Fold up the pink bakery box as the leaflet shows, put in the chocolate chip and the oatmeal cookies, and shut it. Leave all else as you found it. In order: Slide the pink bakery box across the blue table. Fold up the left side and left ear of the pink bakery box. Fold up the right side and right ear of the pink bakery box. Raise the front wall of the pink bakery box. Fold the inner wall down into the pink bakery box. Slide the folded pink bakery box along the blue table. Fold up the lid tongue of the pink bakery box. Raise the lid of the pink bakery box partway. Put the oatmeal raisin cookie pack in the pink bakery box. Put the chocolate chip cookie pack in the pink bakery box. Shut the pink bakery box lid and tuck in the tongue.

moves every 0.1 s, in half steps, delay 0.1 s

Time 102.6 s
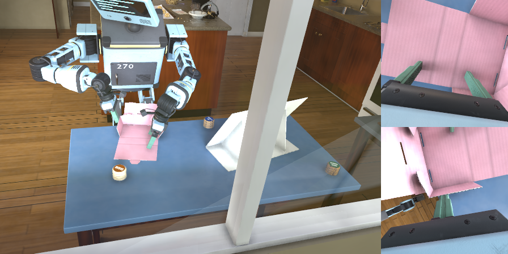C532 R428711589531595501504500400000e336657608 L469719563466594499496500600104e512667637

R510500497
R510500499
R508500500
R506500498
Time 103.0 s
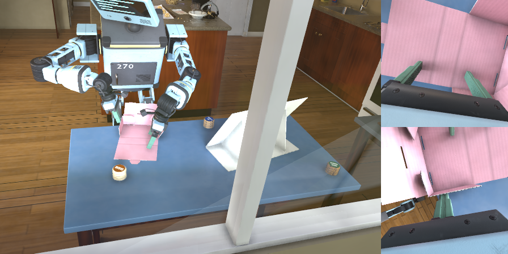C532 R429711589531595501504500400000e338657607 L469719563466594499496500600104e512667637

hold
hold
R489500499
R477498500
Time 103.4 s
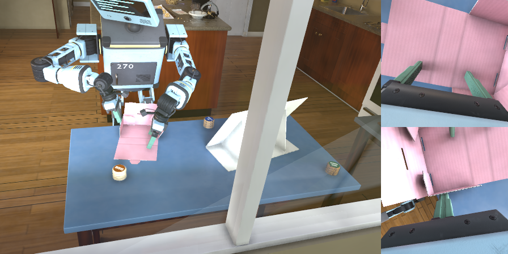C532 R430710589531595501504500400000e338657607 L469719563466594499496500600104e512667637

R469500506
R469500516
R477498529
R485496539e480492509
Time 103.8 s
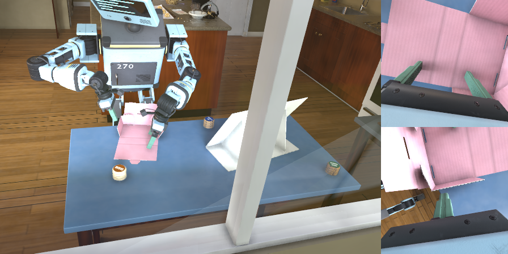C532 R424710591531595501504500400000e333657609 L469719563466594499496500600104e512667637

R493494543e487490505
R495494543501500502500
R494496539495502503500
R495496535487502507500
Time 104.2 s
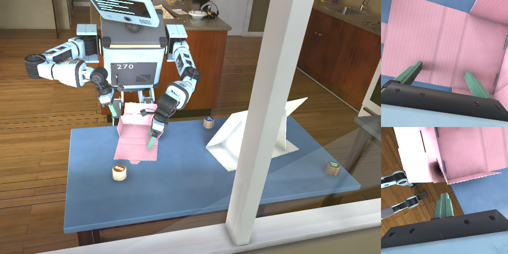C532 R422709601530595501504499400000e329656611 L469719563466594499496500600104e512668637

R497496534482502509500
R498496533482500509500
R502494531482500509500
R505494526482502511500
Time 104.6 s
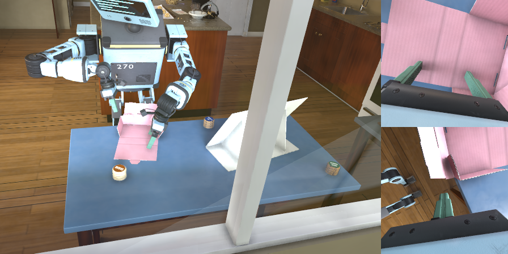C532 R422707608524596488504487401000e331654610 L469719563466594499496500600104e512667637

R511494520482502511500
R518494514484502510500
R530490511484502510500
R540490510485504512500e584478474
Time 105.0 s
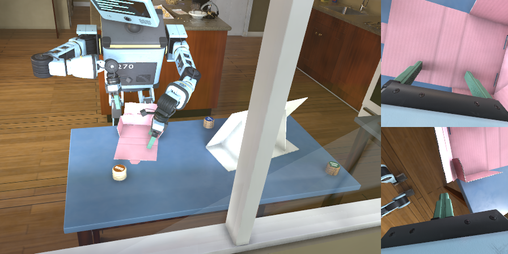C532 R424706612518596476503475403000e339652606 L469719563466594499496500600104e512667637

R548492510487504512500
R554494509487504512500
R552498507488502509500
R547500504489502507500
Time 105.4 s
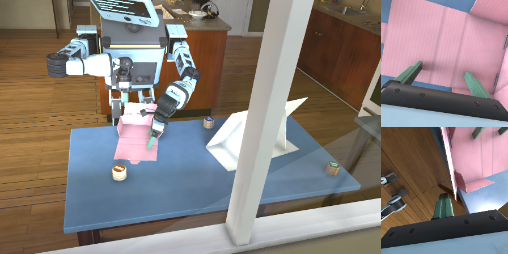C532 R435704615508593464504464407000e359648601 L469719563466594499496500600104e512667637

R539500500493502506500
R536498497495502505500
R533498493495502503500
R527502493495502503500
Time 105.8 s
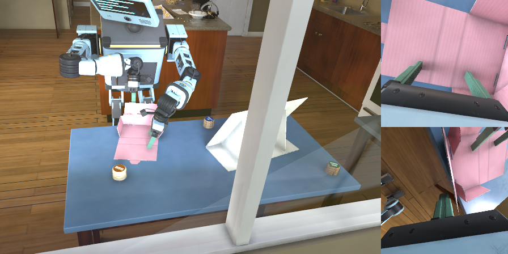C532 R444703615503591460504459409000e373647601 L469719563466594499496500600104e512667637

R515502494
R505502497
hold
hold
L500488500
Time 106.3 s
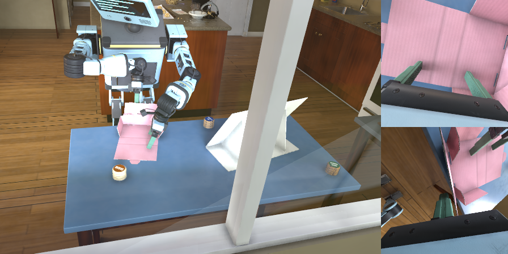C532 R447704614501591458504458409000e378647601 L469719563466594499496500600104e512667637

L502474501499500498494
L507458504500500494500
R501498502 L511452510501500487486
L513452509501500481500
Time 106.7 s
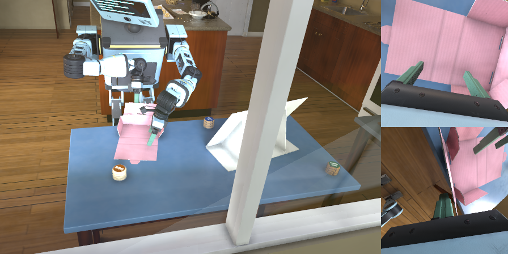C532 R447704614501591458504458409000e378647601 L470714563468595499496500600098e514665636

R500500500 L511466510501498481500
L507482511503488487500
L509494510504478493496
L508500508503474497500
